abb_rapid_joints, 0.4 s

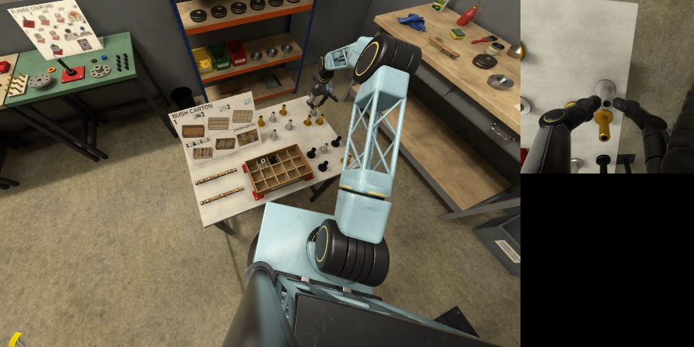R joints 2 63 14 65 -20 53 71, 921 59 72, 3 -5 -100, 57 -82 6, 18, tips 0 -22 175, 30 126 156, 0 19 176, -30 126 155. Torso joints 558. Base. Head 13 65. Camera 0 217 887, 42 9 -90, 22 -98 0
MoveAbsJ [2.2,62.9,13.8,65.1,-19.6,52.5,71.5], vmax, fine, tool0;
g_MoveTo 17.8;
Set_thumb [0.0,-22.1,174.8];
Set_index [30.3,126.0,155.8];
Set_middle [0.0,18.9,176.4];
Set_ring [-30.3,126.3,155.4];
Set_torso [558.1];
Set_base [0.0,0.0,0.0];
Set_head [12.7,64.8];

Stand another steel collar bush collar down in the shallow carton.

MoveAbsJ [2.3,59.2,14.0,65.4,-18.5,55.8,70.7], vmax, fine, tool0;
g_MoveTo 2.8;
Set_thumb [0.0,-5.7,168.7];
Set_index [30.3,125.5,155.7];
Set_middle [0.0,-6.2,165.4];
Set_ring [-30.3,126.4,154.9];
Set_base [0.2,0.0,0.0];
